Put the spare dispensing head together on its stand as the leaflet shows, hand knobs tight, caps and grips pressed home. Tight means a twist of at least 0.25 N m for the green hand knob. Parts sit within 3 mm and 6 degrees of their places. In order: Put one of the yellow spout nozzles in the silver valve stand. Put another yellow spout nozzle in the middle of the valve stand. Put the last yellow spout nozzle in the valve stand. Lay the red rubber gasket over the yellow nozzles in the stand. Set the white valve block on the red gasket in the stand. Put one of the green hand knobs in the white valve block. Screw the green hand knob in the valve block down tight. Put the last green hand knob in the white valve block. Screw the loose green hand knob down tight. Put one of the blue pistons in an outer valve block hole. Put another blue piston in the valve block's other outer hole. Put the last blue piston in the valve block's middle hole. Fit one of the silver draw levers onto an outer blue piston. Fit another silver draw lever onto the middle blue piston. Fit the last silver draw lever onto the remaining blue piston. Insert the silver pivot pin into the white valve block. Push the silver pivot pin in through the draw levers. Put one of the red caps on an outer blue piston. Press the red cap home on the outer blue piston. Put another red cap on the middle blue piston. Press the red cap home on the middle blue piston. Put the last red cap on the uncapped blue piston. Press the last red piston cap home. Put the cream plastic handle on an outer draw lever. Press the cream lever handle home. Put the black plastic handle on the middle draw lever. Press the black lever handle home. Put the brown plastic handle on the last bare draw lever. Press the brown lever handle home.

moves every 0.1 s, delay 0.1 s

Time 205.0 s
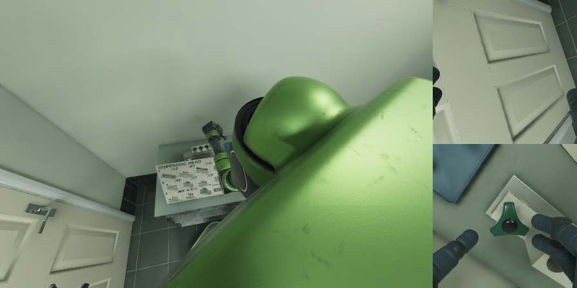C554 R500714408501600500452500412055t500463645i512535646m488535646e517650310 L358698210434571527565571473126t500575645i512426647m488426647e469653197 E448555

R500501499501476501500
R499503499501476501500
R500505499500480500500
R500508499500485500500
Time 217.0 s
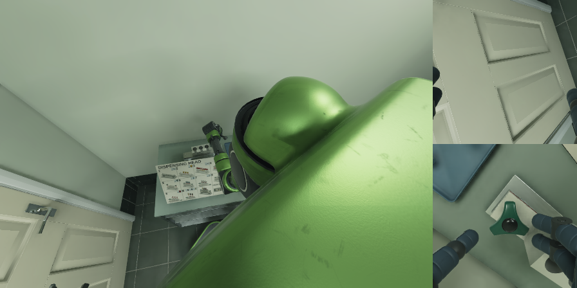C554 R500714408501600500455501411055t500464645i512536647m488536647e517650310 L358698210434571527565571473126t500575645i512426647m488426647e469653197 E448555

R501502499500476500500
R501503499500478501500
R500507499500482501500
R500509499501488501500
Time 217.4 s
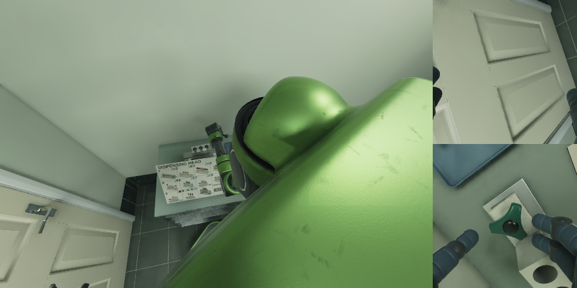C554 R500715408501600500478500402055t500464645i512536647m488536647e518651308 L358698210434571527565571473126t500575645i512426647m488426647e469653197 E448555

R500510499
R500509499500497500500
R500509500
R500507500
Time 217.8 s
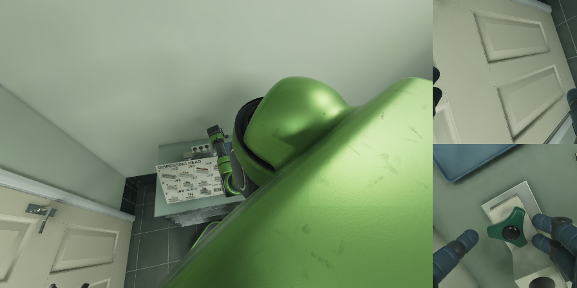C554 R500719408501600500484500401055t500464645i512536647m488536647e518651308 L358698210434571527565571473126t500575645i512426647m488426647e469653197 E448555

R500505500
hold
hold
Rt500505501i500495500m500495500
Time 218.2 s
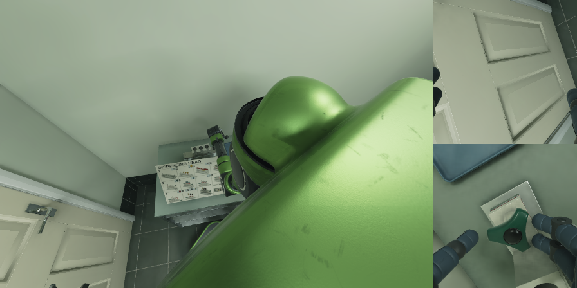C554 R500720408501600500484500401055t500464645i512536647m488536647e518651308 L358698210434571527565571473126t500575645i512426647m488426647e469653197 E448555

hold
Ri500495500m500495500
Rt500505500i500494500m500499500
Rt500506500i500494500
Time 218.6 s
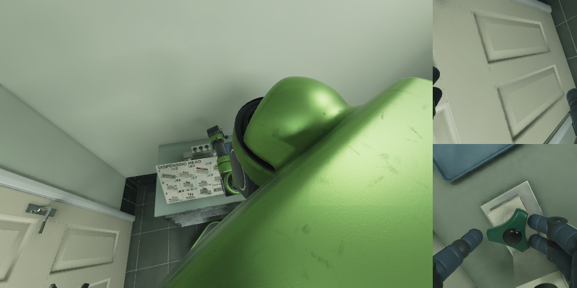C554 R500720408501600500484500401045t500469646i512531647m488532647e518651308 L358698210434571527565571473126t500575645i512426647m488426647e469653197 E448555

Rt500506500i500494500
Rt500506500i500499500
Rt500506499i500500499
Rt500505498i500494498m500495499
Rt500510496i500488497m500490498
